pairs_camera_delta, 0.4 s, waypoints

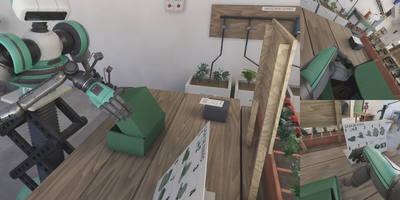R -94 33 914, 56 63 53, 54 21 -82, 63, tips 15 8 124, 21 86 125, 4 86 125, -12 86 122, -28 88 109. L -34 -4 1211, 76 46 -47, -59 17 -79, 0, tips 14 -37 124, 19 -49 125, 3 -52 124, -13 -52 121, -27 -49 109. Base. Camera 1406, 0 -91 -41

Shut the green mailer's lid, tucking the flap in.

R: position x=+11 y=-42 z=+40 rotation rx=-10.2 ry=-22.4 rz=+8.8 thumb thumb_x=+0 thumb_y=+1 thumb_z=+0 index index_x=+0 index_y=-1 index_z=+0 middle middle_x=+0 middle_y=+0 middle_z=+0 ring ring_x=+0 ring_y=+0 ring_z=+0 little little_x=+0 little_y=+0 little_z=+0 | L: position x=+0 y=+3 z=+0 rotation rx=-0.2 ry=+0.2 rz=+0.9 thumb thumb_x=+7 thumb_y=-32 thumb_z=-16 index index_x=+0 index_y=+17 index_z=-8 middle middle_x=+2 middle_y=+11 middle_z=-7 ring ring_x=+0 ring_y=+6 ring_z=-2 little little_x=+0 little_y=+0 little_z=+0 | base forward=+0 left=+0 turn_left=+0.0
